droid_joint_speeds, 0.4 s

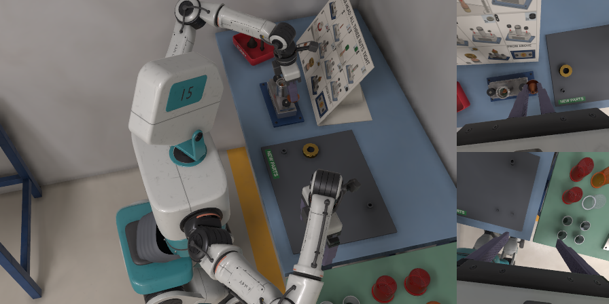R joints 137 66 -98 116 124 -112 56, 320 -300 173, 0 0 -100, 0 -100 0, 128. L joints 140 42 -120 100 -61 83 42, 470 214 142, 17 -3 -99, -12 -99 1, 23. Torso joints 206. Base. Camera -43 -844 1425, 15 57 -81, 95 -32 -4

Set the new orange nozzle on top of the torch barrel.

[0.00, 0.00, 0.00, -0.01, 0.00, 0.00, 0.00, 0.00, 0.13, 0.51, -0.13, 0.02, -0.22, 0.12, -0.39, 1.00, -0.003, 0.000, 0.000, 0.000]
